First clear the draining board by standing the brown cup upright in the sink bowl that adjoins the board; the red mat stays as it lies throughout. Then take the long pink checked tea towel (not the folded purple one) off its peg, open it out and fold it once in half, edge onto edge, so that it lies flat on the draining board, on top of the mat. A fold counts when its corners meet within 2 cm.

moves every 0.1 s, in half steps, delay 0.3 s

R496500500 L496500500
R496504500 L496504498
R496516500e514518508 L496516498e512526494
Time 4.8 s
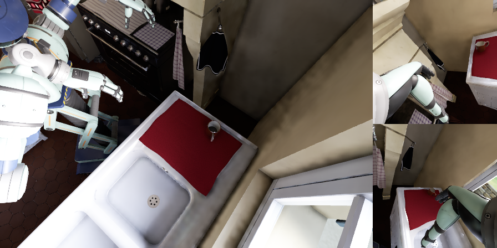C565 R434632337500600500599500510096t515488623i521606624m504606625r487607622e385620262 L453640438501600500401501488096t515512623i521394624m504394625r487393622e390621504

R496534500e514536508 L496534500e512544494
R496548500e514548506 L498548500e512556494
R498544500e514546506 L498544498e512552494
R498540500e514542508 L496542498e512548494
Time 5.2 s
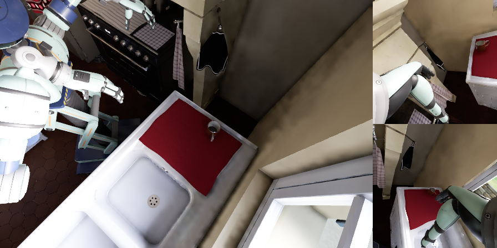C565 R433635337500600500599500510096t515488623i521606624m504606625r487607622e385621262 L453643438500600500401501488096t515512623i521394624m504394625r487393622e390622504

R496538500e512540508 L496538498e512548494
R494532500e512538508 L496532500e512546492
R496522500e514534512 L496522500e512540490
hold
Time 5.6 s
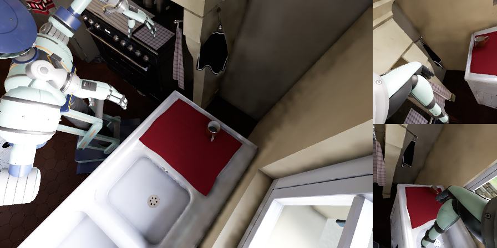C565 R434646337500600500599500510096t515488623i521606624m504606625r487607622e385634262 L453655438500600500401500488096t515512623i521394624m504394625r487393622e390635504

hold
L496496498
hold
hold
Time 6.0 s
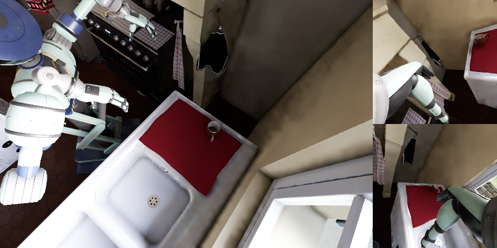C565 R434649337500600500599500510096t515488623i521606624m504606625r487607622e385638262 L453658438500600500401500488096t515512623i521394624m504394625r487393622e390639503

R508504500502500500500 L504506502494498498500t500498501i500502501m500502500r500503500
R524510497506500500500 L512512506486498498500t500495501i500505501m500506500r500506500
R546516497510498502500 L522522511474496499500t500492501i500509501m500509500r500509500
R566522496512498504500 L532532517464494497500t500490500i500510500m500510500r500510500
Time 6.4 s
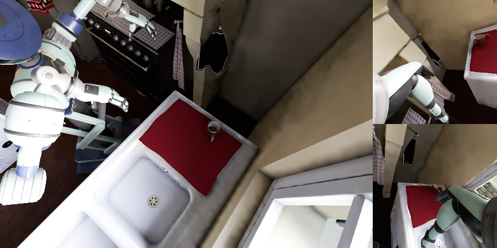C565 R434650337500600501599500510096t515488623i521606624m504606625r487607622e385638262 L454658438501600499401501487096t515512623i521395624m504394625r488394622e390639504

R584530496516498504500 L543542521456494495500t500489500i500510500m500511500r500510500
R596534495518498503500e534524509 L549546525450492495500t500489500i500510500m500511500r500510500
R602536493520498503500e538520515 L547546535446490494500t500489500i500510500m500511500r500510500
R600534495520498501500 L541542547448488489500t500489500i500510500m500511500r500511500
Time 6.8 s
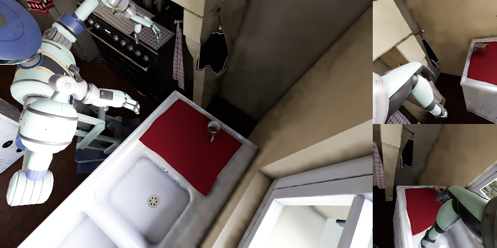C565 R449654336497599510599502512096t515488623i521606624m504606625r487607622e389643262 L461665440503596474401499484078t515500624i521407625m504406625r488406622e388650511

R600534495520498501500 L536538565452484485500t500499500i500501500m500502500r500506500
R600534495518500501500 L528530581454482483500t500492500i500504500m500502500r500506500
R600538495518504501500 L525526595455480481500t499500500i500502500m500502500r500501500e443550532
R598540495516508500500 L523524603457478479500t500496500i500505500m500505500r500503500e445542524
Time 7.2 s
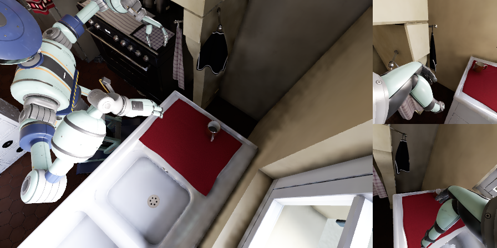C565 R471662335494597524599503514096t515488623i521606624m504606625r487607622e395648264 L472674450514579440403498476055t515488624i521418625m504419625r488419622e378665521

R596544495512514498500 L525522605459478479500t500495500m500502500e456534517
R594546495510520496500 L527518603459480481500t501482497i500510499m500504499
R594546497508524496500e558512554 L531514603464482483500t500499500i500501500m500502500
R594548497506528498500e562510564 L535510601466484485500i500499500
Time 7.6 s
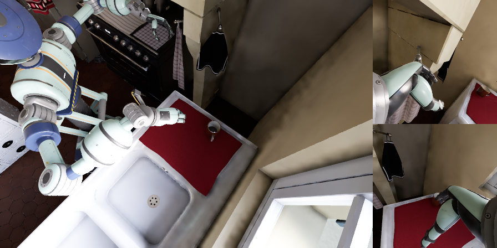C565 R494671334494593535600503508096t515488623i521606624m504606625r487607622e404651270 L479678471534553423408502461048t515484624i521422626m504421625r488422622e362674528

R592548499506528496500e562514568 L532508587470488487500
R590550499506528496500 L528508573476490489500
R590548497506528496500 L519504551484492490500
R588548498506528496500 L511502532490496494500
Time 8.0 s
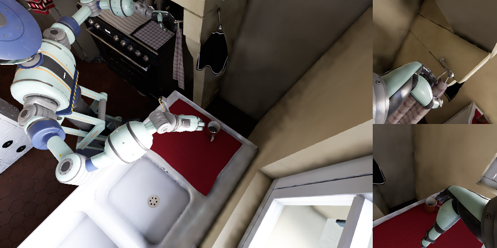C565 R515682334503592540599501489096t515488623i521606624m504606625r487607622e414654279 L487680492548527417413501450044t515482624i521424625m504423625r488422622e359680529

R576542500504526496500 L502498514494498496500
R562534502504522496500
R540524503504516498500 L496496498
R522514501502512498500
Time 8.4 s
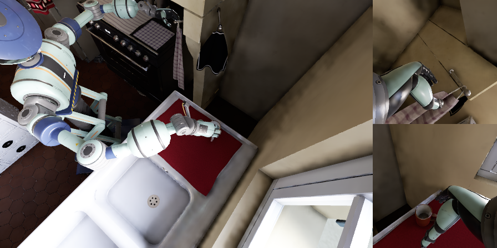C565 R536693333512590542595501470096t515488623i521606624m504606625r487607622e424658293 L490681501552518416415500447045t515483624i521423625m504423625r488422622e360684528

R506504502
hold
hold
hold
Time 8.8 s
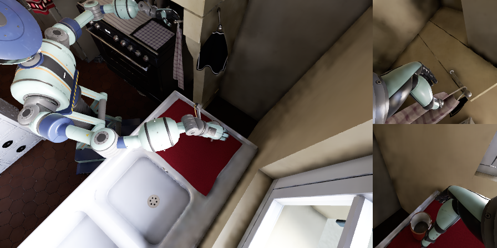C565 R544697333517589542593501462096t515488623i521606624m504606625r487607622e429661303 L490681501552517416415500447045t515483624i521423625m504423625r488422622e360684528

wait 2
R488494500 L494496500
R486494500
L494496500
hold
R490496502
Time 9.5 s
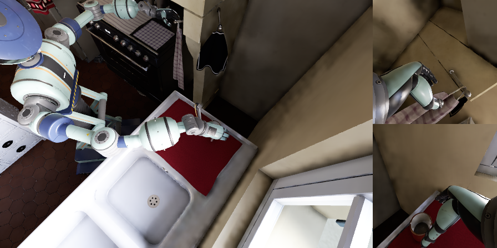C565 R544697333517589542593500462096t515488623i521606624m504606625r487607622e428660302 L490680501552517416415500447045t515483624i521423625m504423625r488422622e360684528

hold
R490504504
R490514506
R490530512
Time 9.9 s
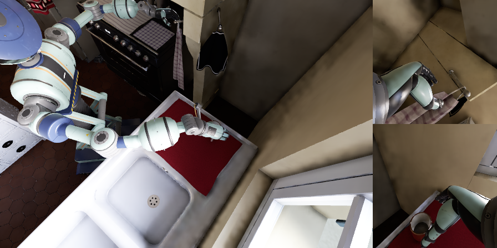C565 R543697333517589542593500462096t515488623i521606624m504606625r487607622e428660302 L490680501552517416415500447045t515483624i521423625m504423625r488422622e360684528

R493546518
R495554522
R497552524500502498500
R497544522
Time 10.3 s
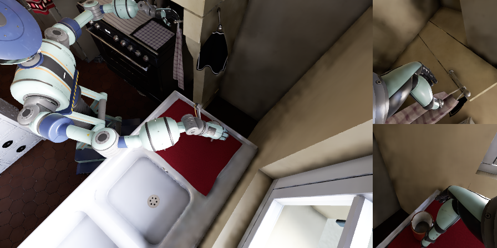C565 R544702335517589542593500462096t515488623i521606624m504606625r487607622e429663303 L490680501552517416415500447045t515483624i521423625m504423625r488422622e360684528

R495538520
R494530516
R492520512
R490510506500500500500
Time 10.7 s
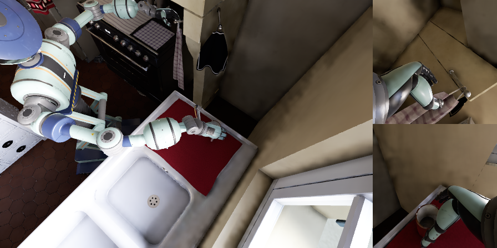C565 R545712339518589542592500461096t515488623i521606624m504606625r487607622e430667306 L490680501552517416415500447045t515483624i521423625m504423625r488422622e360684528

hold
hold
hold
hold
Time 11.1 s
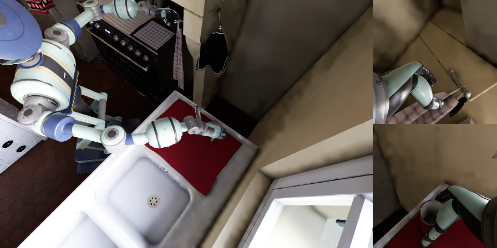C565 R546718342517589542592500462096t515488623i521606624m504606625r487607622e432671310 L490680501552517416415500447045t515483624i521423625m504423625r488422622e360684528

Rt500502501i500499501m500498500r500498500
Rt500505501i500495501m500495500r500495500
Rt500504501m500495500r500495500
Rt500504501i500494501m500495500r500495500
Rt500506500i500494500m500495500r500495500
Rm500495500r500495500
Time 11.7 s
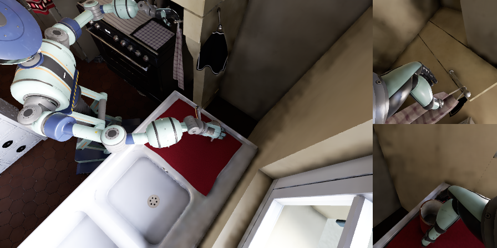C565 R546718342517589542592500462096t515492624i521602625m504603625r488603622e432671310 L490680501552517416415500447045t515483624i521423625m504423625r488422622e360684528

Rt500504500i500496500m500495500r500495500
Rt500505500i500495500m500495500r500495500
Rt500505500i500495500m500495500r500495500
Rt500505500i500495500m500495500r500495500
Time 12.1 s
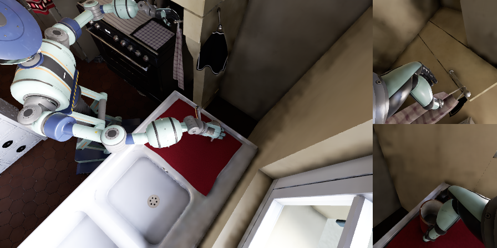C565 R546718342517589542592500462083t515498624i521595625m504597625r488597622e432671310 L490680501552517416415500447045t515483624i521423625m504423625r488422622e360684528

Rt500505500i500495500m500495500r500495500
Rt500505500i500495500m500495500r500495500
Rt500499500i500495500m500495500r500495500
Ri501500500m500495500r500495500
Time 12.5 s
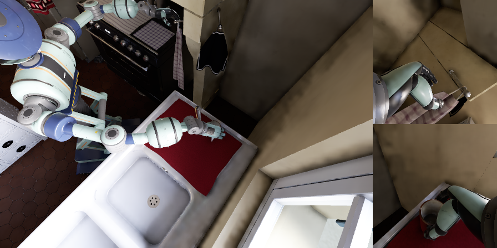C565 R546718342517589542592500462072t515503624i521589625m504590625r488590622e432671310 L490680501552517416415500447045t515483624i521423625m504423625r488422622e360684528

Ri500501500m500495500r500495500
Ri500501500m500495500r500495500
Rt500505500i500497500m499500500
Rt500511501i500494500m500499500
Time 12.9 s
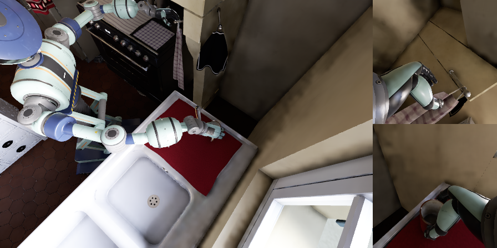C565 R546718342517589542592500461068t515503624i521586625m504585625r488585622e432671310 L490680501552517416415500447045t515483624i521423625m504423625r488422622e360684528

Rt500516500i500491500m500497499
Rm500495499
Rt500514499i499491499m500494499r500499500
hold
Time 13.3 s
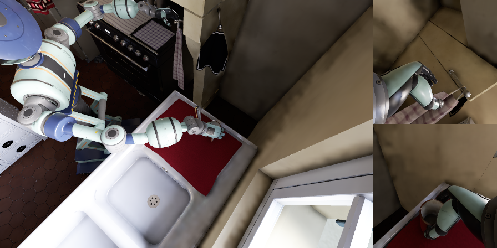C565 R546718342517589542592500462065t515505625i521585625m504584625r488580622e432671310 L490680501552517416415500447045t515483624i521423625m504423625r488422622e360684528

hold
Rt500515500i500492500
hold
hold
hold
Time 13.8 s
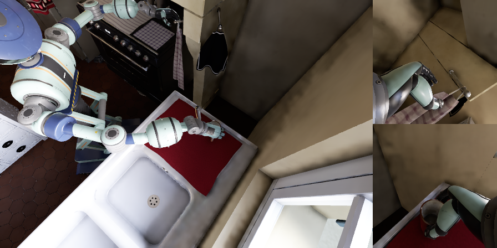C565 R546718342517589542592500461064t515505624i521584625m504584625r488579622e432671310 L490680501552517416415500447045t515483624i521423625m504423625r488422622e360684528

R486494500
hold
hold
hold
hold
R486492500
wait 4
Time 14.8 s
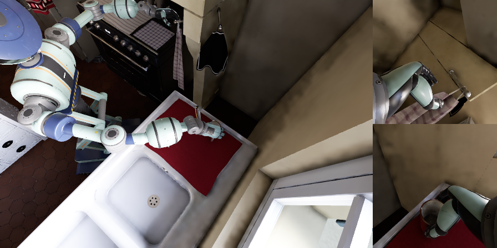C565 R546718342517589542592500461064t515505624i521584625m504584625r488579622e431670309 L490680501552517416415500447045t515483624i521423625m504423625r488422622e360684528

hold
R486492502
hold
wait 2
R486490498
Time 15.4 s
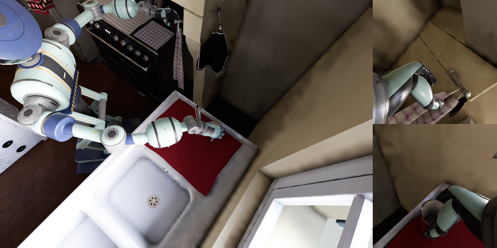C565 R546717342517589542592500462064t514505624i521584625m504584625r488579622e431670309 L490680501552517416415500447045t515483624i521423625m504423625r488422622e360684528

R486486498
R486476498500500498500t502514500
R486468496
R486456494
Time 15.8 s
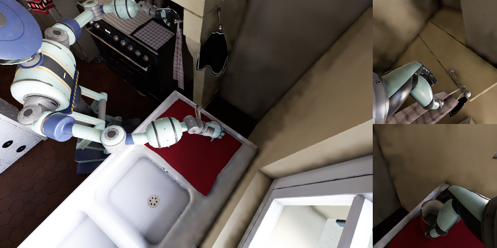C565 R546717342517589542592500461064t514505624i521584625m504584625r488579622e431670309 L490680501552517416415500447045t515483624i521423625m504423625r488422622e360684528

R486452494
R486458494
R486468496
R486482498
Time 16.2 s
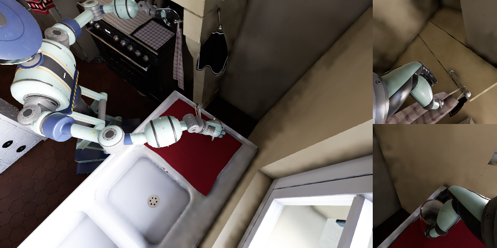C565 R546709341518589542592500462064t515505625i521584625m504584625r488579622e431666308 L490680501552517416415500447045t515483624i521423625m504423625r488422622e360684528

hold
hold
hold
hold
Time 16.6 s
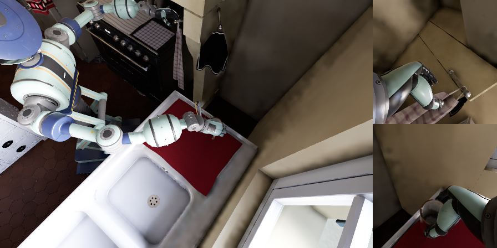C565 R546705340518589542592500462064t515505625i521584625m504584625r488579622e430664307 L490680501552517416415500447045t515483624i521423625m504423625r488422622e360684528

R482494491500504500500
R473494477500510500500
R461494455500518498500
R448496439500524498500
R440496424500530500500
R436498416500534500500e473486451
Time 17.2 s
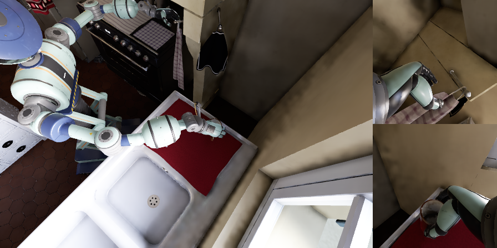C565 R543705337520589541590500457064t515505625i521584625m504584625r488579622e427663299 L490680501552517416415500447045t515483624i521423625m504423625r488422622e360684528

R433500412500538502500
R431498410500538502500t500514500i499491500m501494500 L496498500
R431498410500536502500
R431500408498538502500
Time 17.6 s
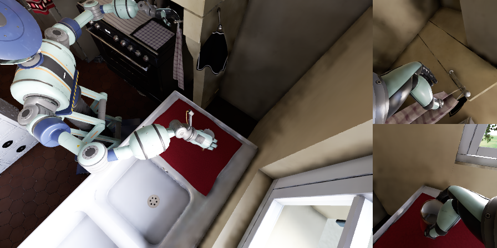C565 R533705322529588536580499439064t515505625i521584625m504584625r488579622e420659286 L490680500552517416415500447045t515483624i521423625m504423625r488422622e360684528

R433498408498538502500
R433498410500538502500
R433500410500538502500
R433500410500538502500
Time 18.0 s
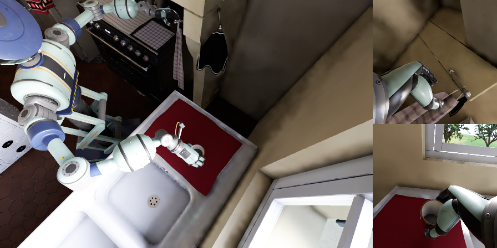C565 R520705302538589527559499419064t515505625i521584626m504584626r488579622e408658272 L490680500552517416415500447045t515483624i521423625m504423625r488422622e360684528

R433498410500536502500
R433498410500536502500
R435500412500538502500e482500489
R440504414498538502500
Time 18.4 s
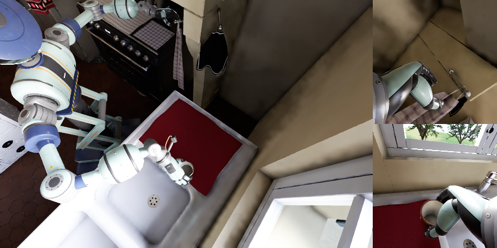C565 R505706279545588514531500405064t515505625i521584626m504584626r488579622e395660261 L490680500552517416415500447045t515483624i521423625m504423625r488422622e360684528

R446516423498534502500
R450536435500532502500
R461560451500530500500
R471580465500528500500
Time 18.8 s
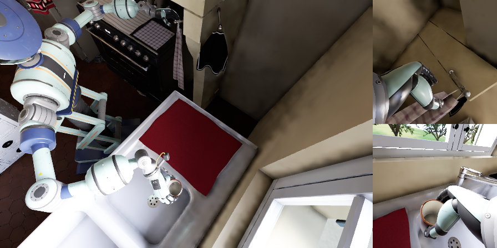C565 R492707260546589501503499400064t515505625i521584626m504584626r488579622e387662255 L490680500552517416415500447045t515483624i521423625m504423625r488422622e360684528

R479594477500524502500
R484602482500522500500
R484604486500522500500
R484600486500520500500
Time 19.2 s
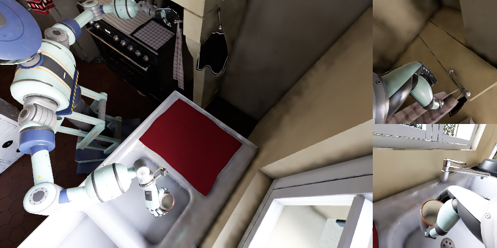C565 R485719251545589492484500401064t515505625i521584626m504584626r488579622e386666255 L490680500552517416415500447045t515483624i521423625m504423625r488422622e360684528

R486592490500516500500e559526534
R488582492500512500500e553524535
R492564496500506500500e549524533
R494550498500504500500
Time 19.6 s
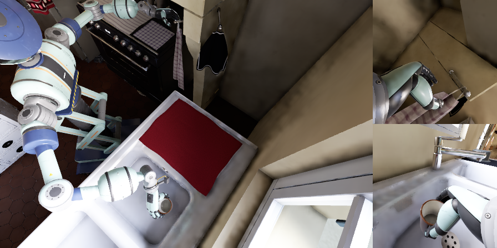C565 R482745246543589484467500406064t515505625i521584626m504584626r488579622e394672259 L490680500552517416415500447045t515483624i521423625m504423625r488422622e360684528

R496530498
R496516500
R494506500
hold
